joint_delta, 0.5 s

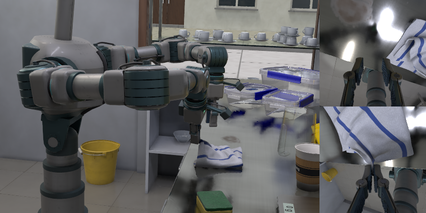R joints 104 29 -98 113 -80 59 -90, 424 30 75, -1 42 -91, -15 -90 -41, 2. L joints 102 50 -91 113 -85 93 -97, 457 211 85, -1 1 -100, 34 -94 -1, 36. Torso joints 286. Base. Camera 565 -1333 501, -18 96 -24, 98 19 3

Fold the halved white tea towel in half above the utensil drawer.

R500502501502499498500498 L471422499497476479405496 B500500500
